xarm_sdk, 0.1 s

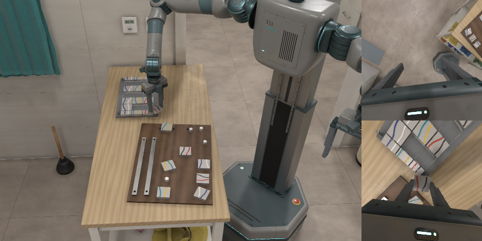R 386 -493 72, 0 0 -100, -99 17 0, 54. L 539 487 477, 0 0 -100, 0 -100 0, 128. Base. Camera 1397 626 1262, -56 -52 -65, -68 73 0
right.set_servo_cartesian([385.9, -493.2, 71.6, 179.8, 0.0, -99.6])
right.set_gripper_position(360)
left.set_servo_cartesian([538.8, 487.3, 476.9, 179.9, 0.1, 0.0])
left.set_gripper_position(850)
base.move(0.0, 0.0, 0.0)

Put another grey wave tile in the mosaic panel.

right.set_servo_cartesian([375.6, -547.4, 72.7, 180.2, -0.2, -122.1])
right.set_gripper_position(307)
left.set_servo_cartesian([538.8, 487.4, 476.9, 179.9, 0.2, 0.0])
base.move(0.0, -0.1, 0.0)
